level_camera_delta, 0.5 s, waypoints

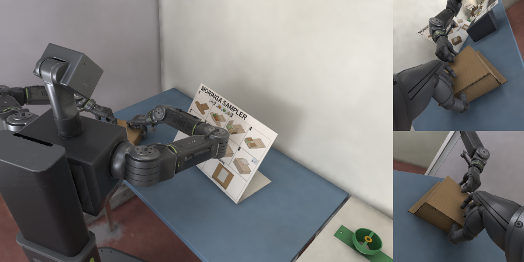R -238 874 1085, -25 96 10, -89 -27 37, 27, tips 14 13 90, 13 68 91, 5 37 62, -8 34 56, -18 33 50. L -366 874 1120, 27 96 -5, -95 28 16, 26, tips 14 -13 90, 13 -68 90, 6 -36 62, -8 -34 56, -18 -33 50. Base. Camera 1709, 2 62 79, 100 -4 0

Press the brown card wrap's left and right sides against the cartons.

R492503498500488500501t499498500i500499502m500500500r500500500l500500499 L505502494500513501501t499502499i500502502m500499500r500500500l500500500 B500500500
